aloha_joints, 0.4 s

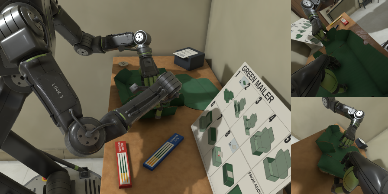R joints 27 37 -31 98 79 -73 -51, 439 -144 846, 2 12 -99, 18 98 12, 29, tips 19 17 106, 16 78 108, 6 44 74, -10 40 66, -21 40 59. L joints 31 21 -33 90 63 -83 -54, 450 74 817, 1 0 -100, -5 100 0, 60, tips 15 -10 125, 21 -84 126, 4 -85 125, -12 -85 122, -28 -87 109. Torso joints 443. Base. Camera 188 -946 1422, 21 82 -52, 97 -24 2
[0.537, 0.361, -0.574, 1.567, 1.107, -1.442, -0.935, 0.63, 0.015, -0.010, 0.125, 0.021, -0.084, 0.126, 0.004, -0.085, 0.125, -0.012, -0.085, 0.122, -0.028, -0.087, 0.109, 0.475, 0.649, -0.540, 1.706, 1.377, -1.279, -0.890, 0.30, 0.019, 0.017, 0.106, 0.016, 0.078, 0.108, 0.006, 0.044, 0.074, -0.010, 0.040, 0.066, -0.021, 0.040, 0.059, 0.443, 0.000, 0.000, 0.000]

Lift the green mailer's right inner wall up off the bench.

[0.523, 0.357, -0.580, 1.541, 1.102, -1.425, -0.955, 0.47, 0.016, -0.015, 0.125, 0.021, -0.084, 0.125, 0.004, -0.088, 0.126, -0.012, -0.085, 0.121, -0.027, -0.087, 0.109, 0.481, 0.650, -0.539, 1.700, 1.387, -1.288, -0.901, 0.31, 0.016, 0.015, 0.107, 0.016, 0.078, 0.108, 0.006, 0.044, 0.074, -0.010, 0.040, 0.066, -0.021, 0.040, 0.058, 0.442, 0.000, 0.000, 0.000]
